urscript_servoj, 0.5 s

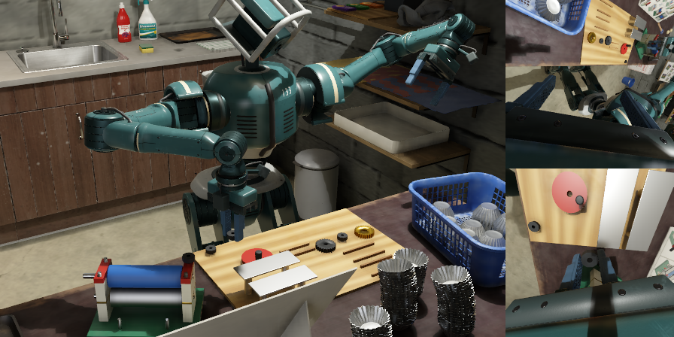R joints 109 54 -104 107 -79 88 -61, 440 -245 151, 0 1 -100, 93 38 0, 27. L joints 53 113 -29 100 148 -104 11, 264 420 346, 10 -61 -79, -2 -79 61, 110. Torso joints 380. Base. Camera 1522 -715 851, -82 39 -42, 43 90 0
servoj([1.9027, 0.9464, -1.8174, 1.8731, -1.3777, 1.5327, -1.0602]) # right
rq_move(193) # right
servoj([0.9305, 1.9717, -0.5055, 1.7390, 2.5891, -1.8081, 0.2000]) # left
rq_move(0) # left
set_torso([0.380])
set_base([0.000, 0.000, 0.0000])

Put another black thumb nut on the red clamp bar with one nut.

servoj([1.8956, 0.9926, -1.7779, 1.5630, -1.3941, 1.6346, -2.2492]) # right
rq_move(254) # right
servoj([0.9299, 1.9715, -0.5042, 1.7385, 2.5890, -1.8089, 0.2005]) # left
set_base([0.000, 0.000, 0.0002])
